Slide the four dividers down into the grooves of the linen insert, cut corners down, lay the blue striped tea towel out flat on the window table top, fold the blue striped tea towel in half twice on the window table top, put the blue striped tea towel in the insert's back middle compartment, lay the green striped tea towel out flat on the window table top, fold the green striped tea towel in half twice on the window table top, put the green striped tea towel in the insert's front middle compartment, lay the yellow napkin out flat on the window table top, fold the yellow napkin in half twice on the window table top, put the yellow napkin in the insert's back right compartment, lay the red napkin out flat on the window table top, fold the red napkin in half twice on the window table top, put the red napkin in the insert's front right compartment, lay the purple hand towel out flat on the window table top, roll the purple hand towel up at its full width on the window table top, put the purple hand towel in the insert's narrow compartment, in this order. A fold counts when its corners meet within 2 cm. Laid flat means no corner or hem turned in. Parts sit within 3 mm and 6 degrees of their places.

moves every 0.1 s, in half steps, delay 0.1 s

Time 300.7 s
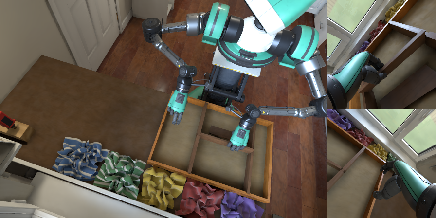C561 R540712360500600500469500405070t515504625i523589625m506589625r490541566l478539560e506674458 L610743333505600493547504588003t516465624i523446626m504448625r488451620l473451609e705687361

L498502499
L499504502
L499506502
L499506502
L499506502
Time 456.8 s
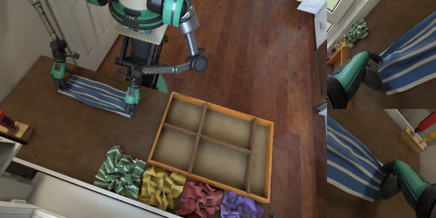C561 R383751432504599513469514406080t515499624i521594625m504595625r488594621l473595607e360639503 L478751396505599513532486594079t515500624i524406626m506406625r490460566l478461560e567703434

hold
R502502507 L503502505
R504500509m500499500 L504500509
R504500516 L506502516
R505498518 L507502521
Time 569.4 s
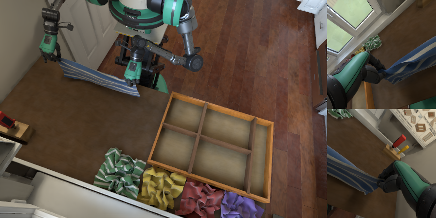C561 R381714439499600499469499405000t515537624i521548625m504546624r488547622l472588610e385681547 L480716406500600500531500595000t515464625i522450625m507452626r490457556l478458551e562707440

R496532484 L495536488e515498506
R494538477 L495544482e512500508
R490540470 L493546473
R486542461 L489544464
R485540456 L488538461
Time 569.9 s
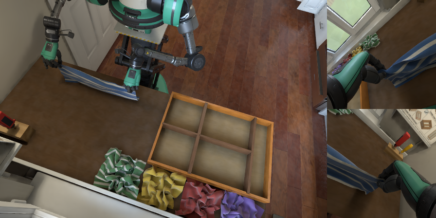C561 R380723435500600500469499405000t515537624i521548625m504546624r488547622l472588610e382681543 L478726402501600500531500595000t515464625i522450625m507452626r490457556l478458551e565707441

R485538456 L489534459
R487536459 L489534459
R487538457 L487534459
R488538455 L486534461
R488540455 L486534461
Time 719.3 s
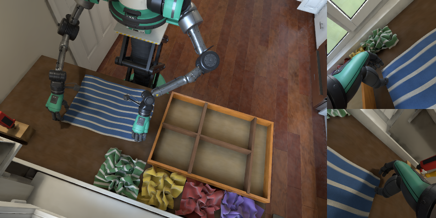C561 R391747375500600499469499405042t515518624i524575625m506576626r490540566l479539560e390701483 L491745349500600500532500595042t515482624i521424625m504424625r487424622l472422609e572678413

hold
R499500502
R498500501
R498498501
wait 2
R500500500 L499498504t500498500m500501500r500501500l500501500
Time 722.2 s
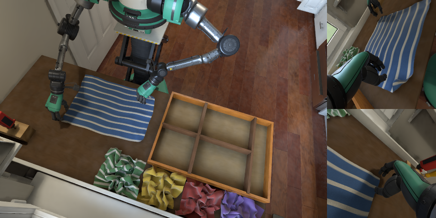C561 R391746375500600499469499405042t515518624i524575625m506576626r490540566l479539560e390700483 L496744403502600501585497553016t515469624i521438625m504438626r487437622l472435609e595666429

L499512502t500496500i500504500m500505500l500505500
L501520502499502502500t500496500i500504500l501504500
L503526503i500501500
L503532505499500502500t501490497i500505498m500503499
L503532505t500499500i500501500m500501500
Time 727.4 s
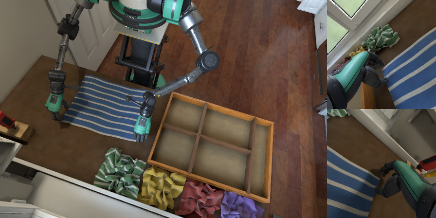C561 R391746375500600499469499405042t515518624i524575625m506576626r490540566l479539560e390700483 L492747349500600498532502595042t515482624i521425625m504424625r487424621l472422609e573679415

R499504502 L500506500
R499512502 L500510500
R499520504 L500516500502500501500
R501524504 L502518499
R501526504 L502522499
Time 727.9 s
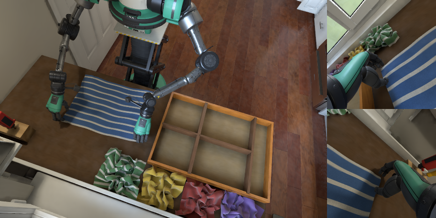C561 R390749375500600499469499405042t515518624i524575625m506576626r490540566l479539560e390701484 L492750349500600499532501595042t515482624i521425625m504424625r487424621l472422609e572680415

R501526504 L502520501
R499520502 L502518501
R499512502 L500512500
R500504500
hold
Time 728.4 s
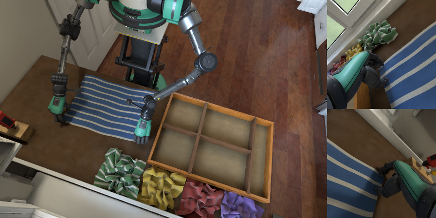C561 R390755376500600500469499405042t515518624i524575625m506576626r490540566l479539560e391702485 L493754349500600499532501595042t515482624i521425625m504424625r487424621l472422609e571682415

hold
R500500500
hold
hold
L499500502
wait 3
R500500500
R500502500 L500502500
R500506500 L500506500
R500508500 L501508502
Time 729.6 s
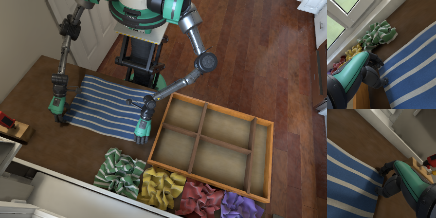C561 R390755376500600499469499405042t515518624i524575625m506576626r490540566l479539560e391702485 L493755349500600499532501595042t515482624i521425625m504424625r487424621l472422609e571682415

R500508500 L501506502
R499508502 L502508501
L500508500t500501500
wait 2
Rt500506500i500495500m500495500 Lt500495500i500504500m500504500r500505500l500504500
hold
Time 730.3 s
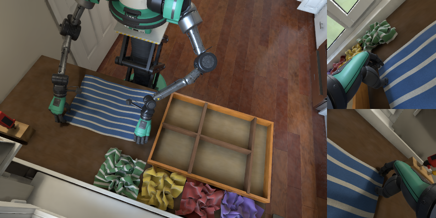C561 R390755376500600499469499405042t515518624i524575625m506575625r490540566l479539560e391702484 L493755349500600499532501595041t515481624i521425625m504425625r487425621l472422609e571682415

Ri500495500m500495500 Li500505500m500504500r500505500l500504500
Rt501505500i500495500m500495500 Lt501496500i500504500m500504500r500505500l500504500
Rt501505500i500495500m500495500 Lt501496500i500504500m500504500r500505500l500505500
Rt501505500i500495500m500495500 Lt501495500i500505500m500504500r500505500l500505500
Rt500506500i500495500m500495500 Lt501495500i500505500m500504500r500505500l500505500
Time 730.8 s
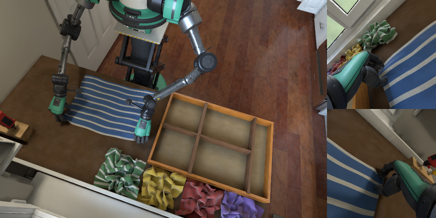C561 R391755376500600499469499405030t515522625i524567625m506567625r490540566l479539560e391702484 L493755349500600499532501595032t514478624i521431625m504431625r487433622l472429609e571682416

Rt500506500i500495500m500495500 Lt501495500i500505500m500504500r500505500l500506500
Rt500507500i499494500m500495500 Lt501494500i500505500m500504500r500505500l500506500
Rt501508500i499494500m500495500 Lt500494500i500505500m500504501r500505500l500506500
Rt501508499i500494500m500495500 Lt500494500i500505500m500504501r500505500l500506500
Rt501509499i500494500m500495500 Lt500494500i500505500m500505500r500505500l500506500
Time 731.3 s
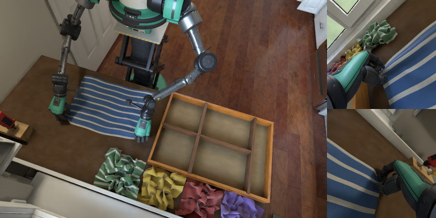C561 R391755376500600499469499405018t514527625i524559626m506559625r490540566l479539560e391702484 L493755349499600499532501595020t515473625i521438625m504437625r487441622l472438610e571682415

Rt500503499i500493499m500495500 Lt501493500i500506500m500506500r500505500l501506500
Ri500493499m500495500 Lt501493500i500506500m500506500r500505500l501506500
R499508502i500493499m500494500 Lt501493500i500506500m500505500r500505500l500506500
Ri499494499m500495500 Lt500492499i500507499m500506499r500506500l500505500
Rt500501500i499497499 Lt500496499i500508498m500506500
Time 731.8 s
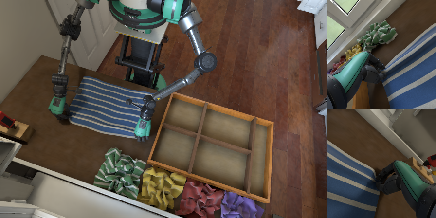C561 R390755376500600499469499405005t515531624i525551626m506551626r490540566l479539560e391702484 L492755349499600499532501595005t515466625i521445626m504446626r487449622l472448610e571682415

Rt501506499i499498499m500499499l500500499 Li500504499m500505500
Rt501511498i499496499m500497498r500500497l500500497 Lt501494499i499504499m500500499
Rt501512497m500497498 Lt501489497i499506498m500500499
Ri498495498r500500497l501500497 Lt501484496i499508497m500501499
Rm499496498r500500497l501501498 Lt502484495i499509497
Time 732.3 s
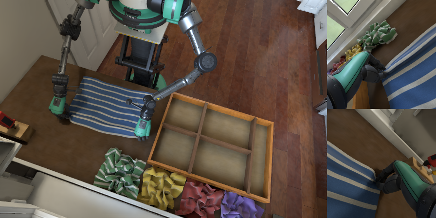C561 R391755376500600499469499405000t515534624i524548625m506548625r490540564l479539557e391702484 L492755349499600499532501595001t515464625i521447626m504449625r487453622l472451610e571682415

Rt501515495i497493497m499494497r500500497l501501498 Lt502481494i499511496m500504498
Rt502520493i497492497m499491495r500500497l500500498 L502508499t503475490i498515494m501506497
Rt502519493i498493497r500500497l500500498 L502506499t503475490
Rt502519493l500500498 Lt503475490m501506497
Ri499494497m497490495r500501498l500501498
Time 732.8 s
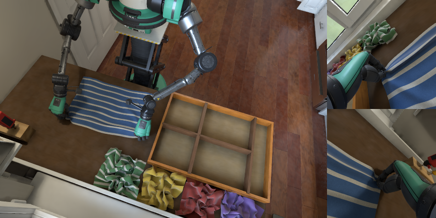C561 R391756376500600499469499405000t516537624i522543623m508548625r490540559l479540554e391702484 L492755349499600499532501595000t514462625i519448626m504450625r487453622l472451610e571682415

Rt502520492i498494497
Rm497489494r499501499l500501499
Rr499501499
Rl500501499
Rr500501499
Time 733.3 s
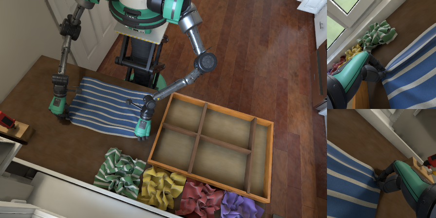C561 R390756376500600499469499405000t516538624i522543623m508548625r490542557l478542551e391702484 L492755349499600499532501595000t514462625i519448626m504450625r487453622l472451610e571682415

Rr500501499 L504504501
R499500502r500502499 L504498501
R499492502 L504492501
R498482499 L504482501i501515494
R498474499 L503474503
R499472502 L501472502t503475490
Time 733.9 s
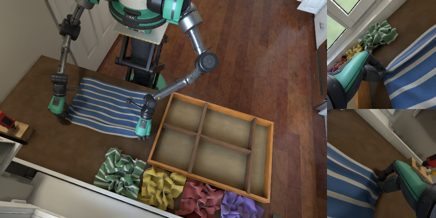C561 R390753376500600499469499405000t516538623i522543623m508548625r490543556l478542551e391702485 L493752349500600499532501595000t515462625i522449626m504449625r487453622l472451610e572682416

R499476502 L502476501
R500480500 L500480500
R500488500m497490495 L500488500
L499494502
hold
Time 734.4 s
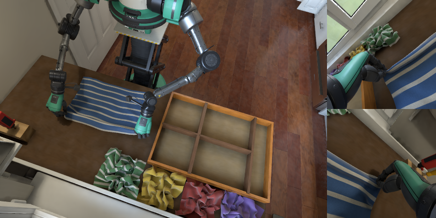C561 R390748376500600499469499405000t516539623i522543623m508547625r490543556l478542551e390701485 L493747349500600499532501595000t515461625i524449626m504449625r487453622l472451610e574680415

hold
hold
hold
hold
hold
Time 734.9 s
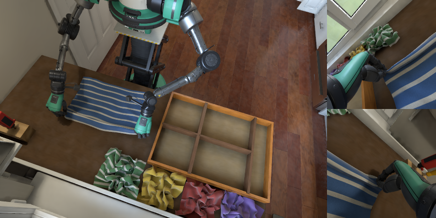C561 R390748376500600499469499405000t516539623i523544623m507546625r490543556l478542551e390701485 L493747350500600499532501595000t515461625i524449626m504449625r487453622l472451610e574680415

hold
Rt501518493
hold
hold
Rt501518493
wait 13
Rt501517494i498494497
Rt500508498i501506502m499497498r500499501
Rt499488503i503526506m500516504r500493517l502495505
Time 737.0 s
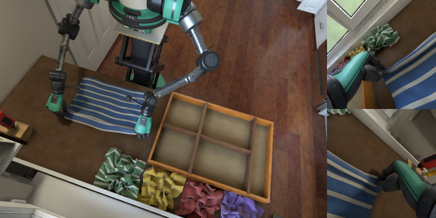C561 R390748376500600499469499405000t517541623i524545624m507546625r490543556l478542551e390701485 L493747350500600499532501595000t515461625i524449626m504449625r487453622l472451610e574680415

Rt498465503i501548503m500539504r499505548l503494529
Rt497457501i497549498m499549502r495546563l499516552
Rt499465498i496533495m498537498r497568544l491556547
Rt500480497i496517496m497518497r499556514l491563521
Rt500488497i499510497m497512497l495544497
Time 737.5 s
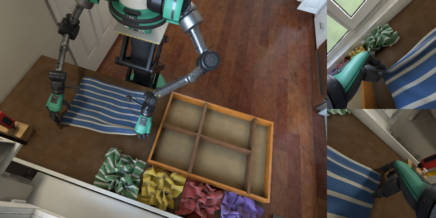C561 R390748376500600499469499405086t516497625i522599626m506598627r487592624l474574610e390701485 L493747350500600499532501595000t515461625i524449626m504449625r487453622l472451610e574680415

Rr501508498l500516495
Rl501505498
Rt500498500l500502499
Rl500503499
hold
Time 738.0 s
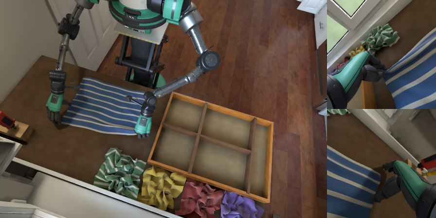C561 R390748376500600499469499405096t515487623i521606624m504606625r488607621l472602604e390701485 L493747350500600499532501595000t515461625i524449626m504449625r487453622l472451610e574680415

Rt500509501i500496501m500495500r500495500l500495502
Rt500514501i500490501m500490500r500489500l500492504
Rt500514501i500488501m500488500r500487500
Ri500488500m500488500r500487500l500494503
Rt500506501i500489500m500488500r500487500l500490503
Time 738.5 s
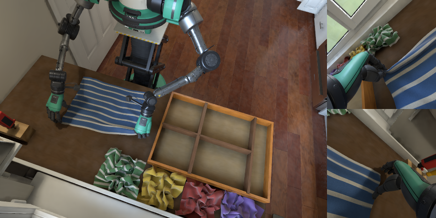C561 R390748376500600499469499405078t515501625i521594626m504595625r488594621l472596606e390701485 L493747350500600499532501595000t515461625i524449626m504449625r487453622l472451610e574680415

Rt500501498i500489500m500488500r500487500l500488502
Rt500501498i500488500m500488500r500489500
Rt500507499i500495500m500495500r500495500l500495500
Rt500511500i500495500m500495500r500497500l500495500
Rt500501500i500498500m500499500
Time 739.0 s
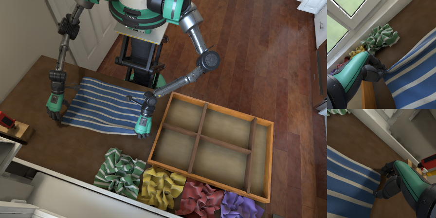C561 R390748376500600499469499405052t515511624i521578626m504579625r488578621l472581609e390701485 L493747350500600499532501595000t515461625i524449626m504449625r487453622l472451610e574680415

Rt500506500i500494500m500496500
Rt500503500i500499500m500499500
Rt500505500
hold
hold
hold
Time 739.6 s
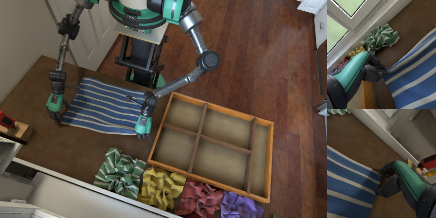C561 R390748376500600499469499405044t515517625i521576626m504576625r488577621l472579609e390701485 L493747350500600499532501595000t515461625i524449626m504449625r487453622l472451610e574680415

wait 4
R501502498
R501508496
R502514492
R503518490
R503520488502502501500
R503520488
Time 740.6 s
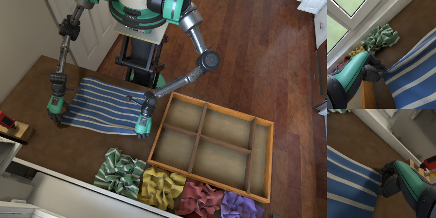C561 R391752374500600500469500405044t515517625i521576626m504576625r488577621l472579609e391701483 L493747350500600499532501595000t515461625i524449626m504449625r487453622l472451610e574680415

R502514492
R502508494
R501504498
hold
hold
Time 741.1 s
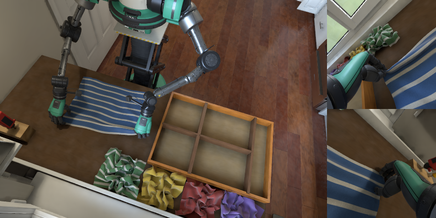C561 R391755373500600500468500405044t515517625i521576626m504576625r488577621l472579609e393702481 L493747350500600499532501595000t515461625i524449626m504449625r487453622l472451610e574680415

R500502500
R500504500
R500506500
R500506500
R500506500
R499508502i500501500
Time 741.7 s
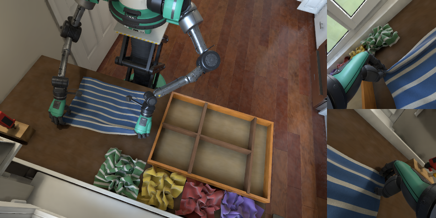C561 R391755373499600500468500405044t515517625i521575625m504576625r488577621l472579609e393702481 L493747350500600499532501595000t515461625i524449626m504449625r487453622l472451610e574680415

hold
hold
Rt500505500i500495500m500495500r500495500l500494500
hold
Rt500505500i500495500m500495500r500495500l500494500
Rt500505500i500495500m500495500r500495500l500494500
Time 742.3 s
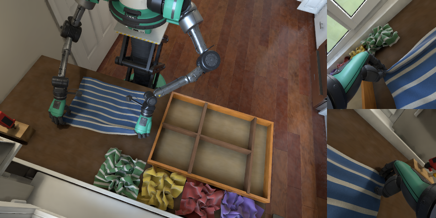C561 R391755373499600500468500405039t515519625i521573625m504573625r488573621l472574609e393702481 L493747350500600499532501595000t515461625i524449626m504449625r487453622l472451610e574680415

Rt500505500i500495500m500495500l500495500
Rt500506500i500495500m500495500r500495500l500495500
Rt500506500i500495500m500495500r500495500l501495500
Rt500507500i500494500m500495500r500495500l501495500
Rt500507499i500494500m500495500r500495500l500495500
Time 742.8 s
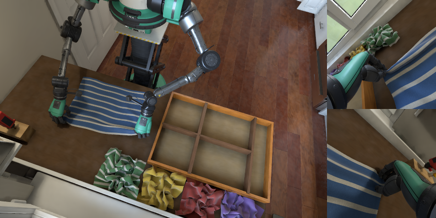C561 R391755373500600500468500405028t515523625i521566626m504565625r488566621l472566609e393702481 L493747350500600499532501595000t515461625i524449626m504449625r487453622l472451610e574680415

R499508502t500508499i500494499m500495500r500495500l500496500
Rt500507499i500494499m500495500r500495500l500495500
Rt500506500i500494500m500495500r500495500l500495500
Rt500505500m500495500r500495500l500495500
Rt500506500i500495500m500495500r500495500l500495500
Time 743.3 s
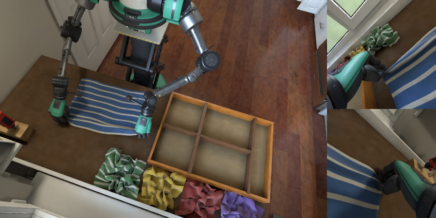C561 R391755373500600500468500405013t515530625i521558626m504557625r488558622l472558609e393702481 L493747350500600499532501595000t515461625i524449626m504449625r487453622l472451610e574680415

Rt501507500i500493500m500495500r500495500l500495500
Rt501507499i500493499m500495500r500495500l500495500
Rt501503499i499491498m500495500r500495500l500496500
Rt501507498i499493498m500498499r500496500
Rt502512497i499494498m501498498
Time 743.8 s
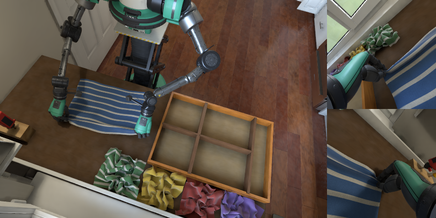C561 R391755372499600500468499405003t514533625i521551626m504551626r488550622l472550609e393702481 L493747350500600499532501595000t515461625i524449626m504449625r487453622l472451610e574680415

Rt502515496i499493497m501498498
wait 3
Rt503518494i499489496m500494497
Rt503524491i499486494m500493496
R499506502
hold
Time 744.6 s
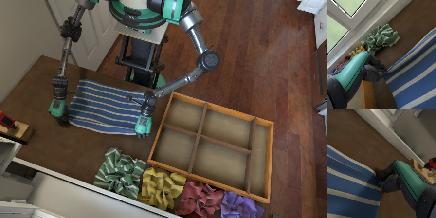C561 R391755373499600500468500405000t514536625i521551626m504552626r488547622l472549609e393702481 L493747350500600499532501595000t515461625i524449626m504449625r487453622l472451610e574680415

hold
R501494504 L500494500
R502478507 L499486502
R501460511 L498476506
R502448513498500499500 L500468508
R503444519496498501500 L502464513498500501500
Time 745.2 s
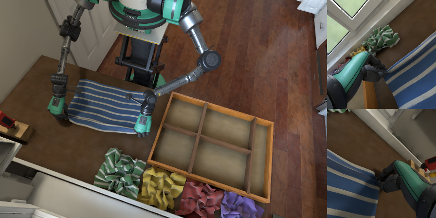C561 R391750374499600500468500405000t514536625i522551626m504553626r488547622l472549609e392702482 L493744350500600499532501595000t515461625i524449626m504449625r487453622l472451610e574679415

R503446526495498503500 L505464520496500501500
R505452533493500502500 L506464529493500502500
R510454538491500504500 L507464533491500504500
R513458543489500503500 L508464538489500503500
R513458543489500503500 L508464538489500503500
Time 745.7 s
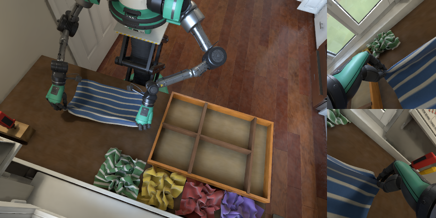C561 R393737382497600493469492405000t514536625i522551626m504553626r488547622l472549609e387701491 L494735357498600493532508595000t515461625i524449626m504449625r487453622l472451610e580676418

R511468536491500502500 L508470529491500504500
R506476524493500502500 L505480520493500502500
R503488511 L504490509
L501498504
hold
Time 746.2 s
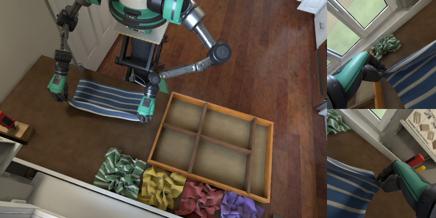C561 R395730388495599486469485406000t514537625i522551626m504553626r488547622l472549609e385700500 L496729362496599486531515594000t515461625i524449626m504449625r487453622l472451610e586673421

hold
L500500500
hold
hold
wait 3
R500502506498498501500 L501498511498500501500
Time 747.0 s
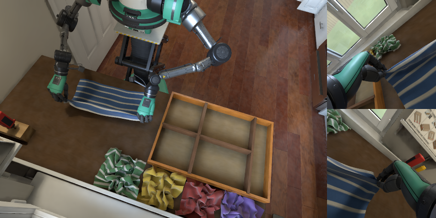C561 R395730388495599487469486406000t514537625i522551626m504553626r488547622l472549609e385700500 L496729362496599486531514594000t515461625i524449626m504449625r487453622l472451610e586673421

R501504513496498501500 L500498521495498503500
R500504523493496502500 L501498532493496502500e510496507
R503504528491494504500 L501498540491496502500
R503506532489494503500 L503498547489494503500
R505508535489494503500 L506502554489494503500
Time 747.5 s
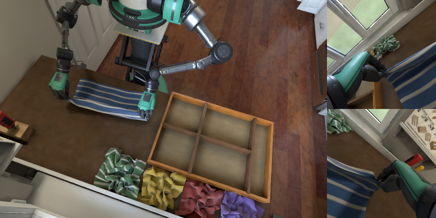C561 R395731393494598481472480406000t514537625i522551626m504553626r488547622l472549609e383699506 L496729369495598481529520594000t515461625i524449626m504449625r487453622l472451610e588673423

R506512537487494502500 L505506555489494503500
R507514540487494502500e496484557 L506512554487494502500
R505518541486496504500e500484560 L506518552486496504500
R506520543486496504500e508488560 L505524547486496504500
R506520543487496502500 L507526548487496502500
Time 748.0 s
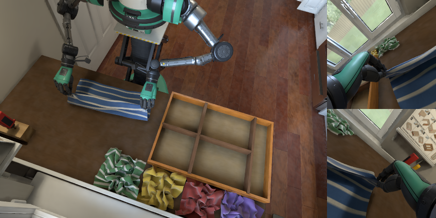C561 R396735402492595469478468408000t514537625i522551626m504553626r488547622l472549609e383696521 L497731382492595469523532592000t515461625i524449626m504449625r487453622l472451610e591676428

R507522541487496502500 L507526548487496502500
R506526539487498502500 L508528546487498502500
R507532540487500502500m501491496 L506532543487500502500
R506532537487500502500 L505536541487500502500
R505534535489500503500t503523491 L504538538489500503500
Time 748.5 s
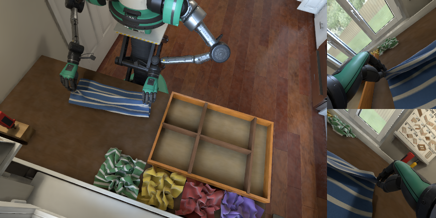C561 R398741412491590458480457412000t514537624i522551626m504553626r488547622l472549609e390695536 L499738393491590457520544588000t515461625i524449626m504449625r487453622l472451610e591681434

R503534532491500504500 L504540538491500504500e492522514
R503534532491500502500 L504540538491500502500e490522512
R504528528 L505534533
R504526522498500501500 L506528524
R504516516 L504520516500500500500
